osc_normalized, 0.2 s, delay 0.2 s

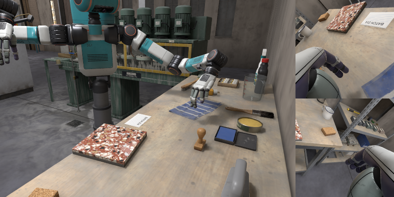R 380 -331 299, 0 0 -100, 100 0 0, 93, tips 15 -10 122, 21 103 119, 4 105 123, -13 105 119, -28 101 98. L 500 424 86, 0 0 -100, -48 88 0, 55, tips 15 -13 122, 23 -82 123, 6 -83 123, -8 -31 78, -18 -32 70. Camera 1238 -27 411, -90 25 -34, 27 96 0

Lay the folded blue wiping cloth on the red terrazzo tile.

[0.000, 0.000, 0.000, 0.000, 0.000, 0.000, -1.00, 0.000, 0.000, 0.000, 0.000, 0.000, 0.000, 0.000, 0.000, 0.000, 0.000, 0.000, 0.000, 0.000, 0.000, 0.000, -0.139, -0.056, -0.122, 0.000, 0.000, 0.000, -0.17, 0.000, 0.000, 0.000, 0.000, 0.000, 0.000, 0.000, 0.000, 0.000, 0.000, 0.000, 0.000, 0.000, 0.000, 0.000]
